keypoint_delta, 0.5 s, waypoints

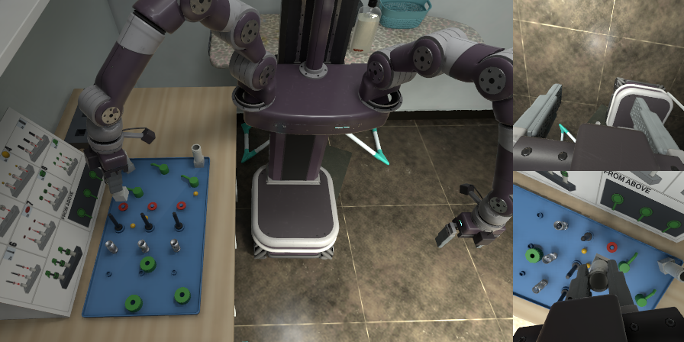R -340 674 453, -19 97 -15, -58 1 81, 25. L 557 855 385, 0 100 0, -100 0 1, 94. Base. Camera 1633, 0 81 59, 100 -1 0

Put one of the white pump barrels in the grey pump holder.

R389498674497501508503500497 L500500500500501499500500499 B500500500
